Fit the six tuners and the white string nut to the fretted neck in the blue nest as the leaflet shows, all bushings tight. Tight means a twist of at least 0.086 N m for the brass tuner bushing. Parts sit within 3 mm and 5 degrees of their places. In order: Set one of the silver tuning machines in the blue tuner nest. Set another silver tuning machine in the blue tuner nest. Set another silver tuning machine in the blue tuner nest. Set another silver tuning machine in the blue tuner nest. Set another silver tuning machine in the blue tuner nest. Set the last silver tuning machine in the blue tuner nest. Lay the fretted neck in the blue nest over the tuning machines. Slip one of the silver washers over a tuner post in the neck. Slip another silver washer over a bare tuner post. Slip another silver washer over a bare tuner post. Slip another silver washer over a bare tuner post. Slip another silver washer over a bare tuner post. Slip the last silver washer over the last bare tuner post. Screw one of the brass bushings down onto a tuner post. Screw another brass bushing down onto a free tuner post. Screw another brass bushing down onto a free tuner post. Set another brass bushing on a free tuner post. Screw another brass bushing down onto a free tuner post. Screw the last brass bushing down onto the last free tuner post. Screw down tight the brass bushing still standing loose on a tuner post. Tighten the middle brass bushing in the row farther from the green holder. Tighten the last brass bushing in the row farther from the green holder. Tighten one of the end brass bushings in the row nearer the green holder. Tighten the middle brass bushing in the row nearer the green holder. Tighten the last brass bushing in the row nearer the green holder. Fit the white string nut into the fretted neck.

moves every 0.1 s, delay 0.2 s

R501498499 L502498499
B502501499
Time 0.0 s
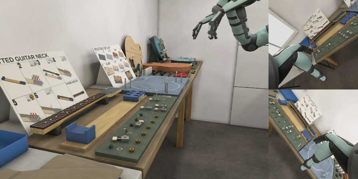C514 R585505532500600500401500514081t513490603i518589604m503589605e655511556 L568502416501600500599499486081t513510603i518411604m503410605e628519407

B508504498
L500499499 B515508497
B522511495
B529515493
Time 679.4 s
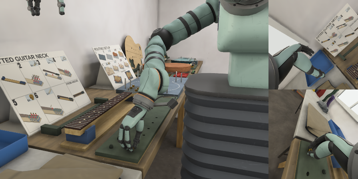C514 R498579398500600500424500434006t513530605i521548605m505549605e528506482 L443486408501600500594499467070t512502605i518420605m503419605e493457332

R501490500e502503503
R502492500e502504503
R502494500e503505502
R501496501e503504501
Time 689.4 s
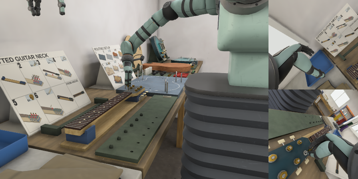C514 R492563534497600499495499400005t512530604i520547605m505549605e546472544 L443486408501600500594499467070t512502605i518420605m503419605e493456332

hold
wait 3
R501499499
R501500499
R502501500499499500500
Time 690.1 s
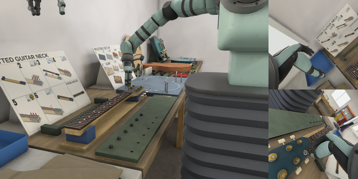C514 R492563534497600500495500400005t512530604i520547605m505549605e546472543 L443486409501600500594499467070t512502605i518420605m503419605e493456332

R502501500499497500500
R501501499500496500500
R500502499501493500500
R501502500500490500500
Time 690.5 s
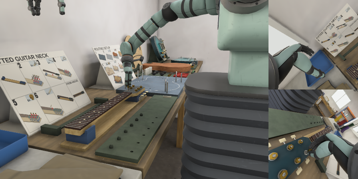C514 R492564534497600499499499400005t512530604i520547605m505549605e545474543 L443486409501600500594499467070t512502605i518420605m503419605e493456332

R501502499500486500500
R501502499500485501500
R501502500500488500500
R501501500501492500500
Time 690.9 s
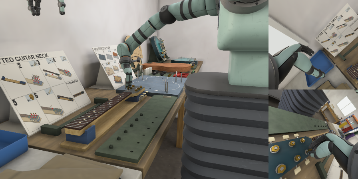C514 R492566534497600498518499402005t512530604i520547605m505549605e541478539 L443486409501600500594499467070t512502605i518420605m503419605e493456332

R501500499501496500500
hold
Rt500507498
Rt500505498i499496499m501496498
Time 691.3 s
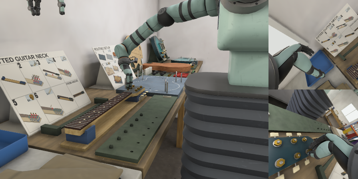C514 R492567534497600499526499403005t512530604i520547605m505549605e540480537 L443486408501600500594499467070t512502605i518420605m503419605e493456332

hold
R502498499500498500500t500506498
R502499499500496500500m500497499
R501500500500493500500
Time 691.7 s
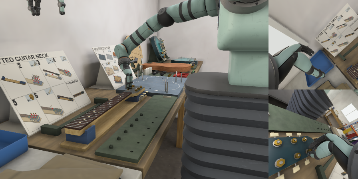C514 R492567534497600499527499404006t512529604i520547605m506549605e539480536 L443486408501600500594499467070t512502605i518420605m503419605e493456332

R501500500501491499500
R501500499501490499500e494511492
R501501499501490499500e494512491
R501501499501490499500t501508498m500496498e493512487
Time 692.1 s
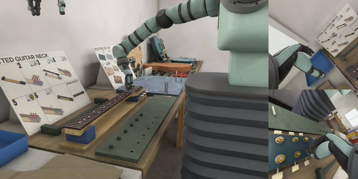C514 R492567534499600499539500408006t511529604i520547605m505549606e537483533 L443486408501600500594499467070t512502605i518420605m503419605e493457332

R501499499501490499500e493511486
R501500498500493499500m500495498
R501500498500495500500t501509497i499495498
Rm500495498
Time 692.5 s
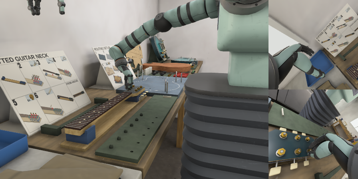C514 R492568534500600499551499414006t512530605i520547605m505549605e535488528 L443486408501600500594499467070t512502605i518420605m503419605e493457332

hold
hold
R502500499500504500500
R502500499500509500500
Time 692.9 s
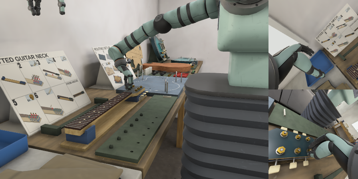C514 R492568534500600500553500415006t513530604i520547605m505548605e534488528 L443486408501600500594499467070t512502605i518420605m503419605e493457332

R502501500500513500500
R501501499500517500500
R501500499500522500500i498495498
R501500499500527500500t501510497
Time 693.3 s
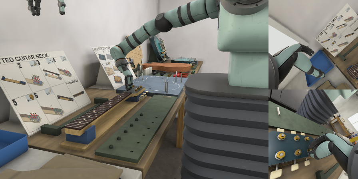C514 R492568534500600500537500407005t512530604i520547605m505548605e537485532 L443486408501600500594499467070t512502605i518420605m503419605e493457332

R501501499500536500500
R501501499500544501500
R501500499499548501500
R501500500499549501500
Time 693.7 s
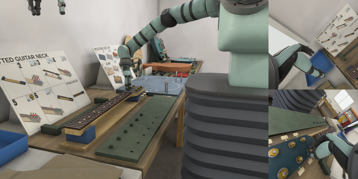C514 R492569534500600501485501401005t512529604i520547605m505547605e547478544 L443486408501600500594499467070t512502605i518420605m503419605e493457332

R501500500499550500500
R500500499499550500500
R500500499499549501500
R501500499500549501500
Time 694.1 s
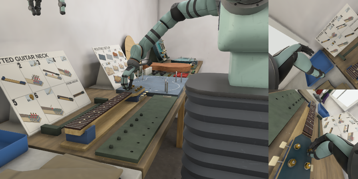C514 R491569534500600500421500438006t512529604i520547605m505547605e558471552 L444486408501600500594499467070t512502605i518420605m503419605e493457332

R501500499500549500500
R501500500500549500500e488494493
R501500500500549500500e487500492
R501500500500549500500e487509492
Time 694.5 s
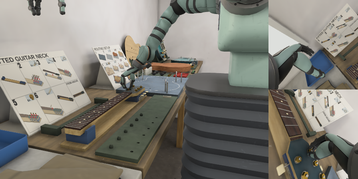C514 R491569534499600499401499517005t511529605i520546605m505547605e555465550 L443486408501600500594499467070t512502605i518420605m503419605e493457332

R501500500500549500500e486514491
R502500500500550500500e481514487
R502499500501549499500e476511482
R501499500501547499500e474508479
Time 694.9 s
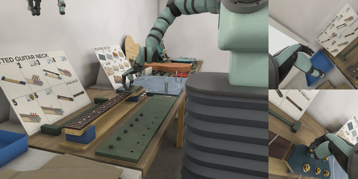C514 R491569534498600499432500574005t511529604i520546605m505547605e549469546 L443486408501600500594499467070t512502605i518420605m503419605e493457332

R501499499501538500500
R502499499501529500500
R502499500500525499500t504511497i499496499
R503502497499523498500e473486469
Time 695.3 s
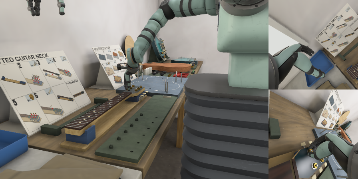C514 R491569535499600500489500599005t511529604i520546605m505548605e540472539 L443486408501600500594499467070t512502605i518420605m503419605e493457332

R503501498500524499500e458467444
R501498501501526500500e466478448
R499497502501518501500t500505498e484495473
R500497501501507500500t500503499i500497499m499500500e495499490
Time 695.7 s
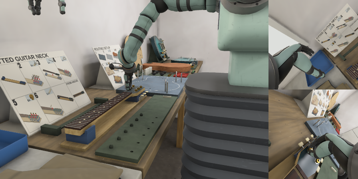C514 R492569534499600500524500597000t514534604i520547605m505545604e527463521 L443487408501600500594499467070t512502605i518420605m503419605e493457332

Rt499502500m500499500e498501496
Rt500501500i500498500
Rt500501500m501500500
Rt500501499m500501500
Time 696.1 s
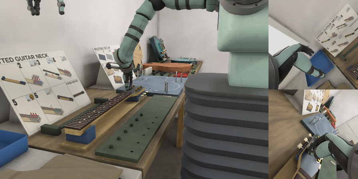C514 R492569534500600500527500596000t513533604i520545605m505545605e526463518 L443486409501600500594499467070t512502605i518420605m503419605e493457332

Ri500501500
Rt500499500i500502500m500502500
Rt500498500i500503500m500502500
Rt500497500i500503500m500503500
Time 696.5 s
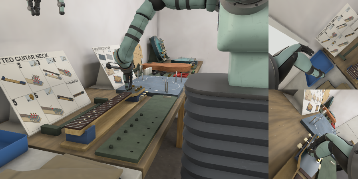C514 R491569534500600501527499596001t513533604i520546605m505546605e526463518 L443486408501600500594499467070t512502605i518420605m503419605e493457332

Rt500495500i500505500m500506500
Rt500493500i500507500m500509500
Rt500493501i500507500m500507501
hold
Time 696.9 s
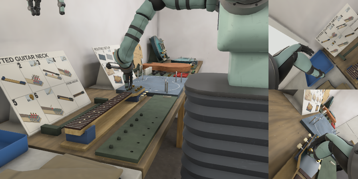C514 R492569535500600501527499596011t513528604i520551605m505552605e526463518 L443486408501600500594499467070t512502605i518420605m503419605e493457332

hold
R502499500500494500500t500498500e503500505
R502500500500486500500e506502512
R502500500499480500500e511503520
